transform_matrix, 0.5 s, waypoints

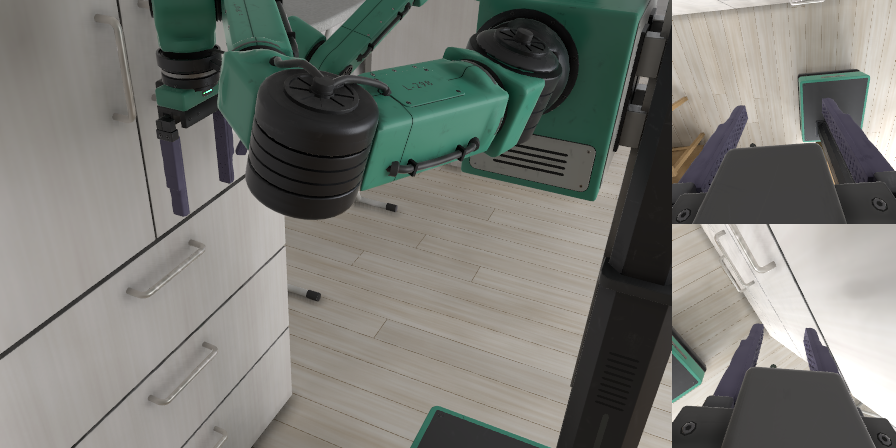R 536 -14 846, 41 7 -91, 77 -56 31, 43. L 398 272 965, 0 0 -100, 0 -100 0, 80. Camera -77 839 1369, 39 -75 -53, -89 -46 0
right matrix: 0.486 0.770 0.413 0.536 0.827 -0.558 0.068 -0.014 0.283 0.308 -0.908 0.846; gripper: 0.043
left matrix: 1.000 0.001 -0.002 0.398 0.001 -1.000 0.000 0.272 -0.002 0.000 -1.000 0.965; gripper: 0.080

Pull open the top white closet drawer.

right matrix: -0.077 0.840 0.537 0.554 0.960 -0.083 0.267 0.085 0.269 0.536 -0.800 0.745; gripper: 0.026
